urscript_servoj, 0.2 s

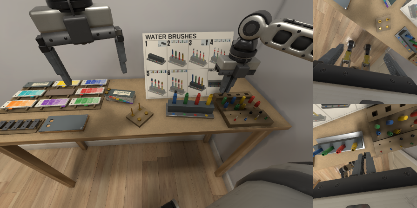R joints 71 86 -64 110 91 -97 48, 357 -423 147, 0 0 -100, -41 -91 0, 8. L joints 109 10 -80 85 107 -104 79, 403 -15 292, 0 0 -100, 0 -100 0, 110. Torso joints 372. Camera 114 -33 448, 65 -29 -71, -41 -91 0
servoj([1.2309, 1.5081, -1.1150, 1.9237, 1.5893, -1.6915, 0.8323]) # right
rq_move(235) # right
servoj([1.8946, 0.1689, -1.3929, 1.4756, 1.8759, -1.8230, 1.3753]) # left
rq_move(0) # left
set_torso([0.372])

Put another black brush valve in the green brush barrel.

servoj([1.3170, 1.3443, -1.1424, 1.8994, 1.5787, -1.7570, 0.9995]) # right
rq_move(254) # right
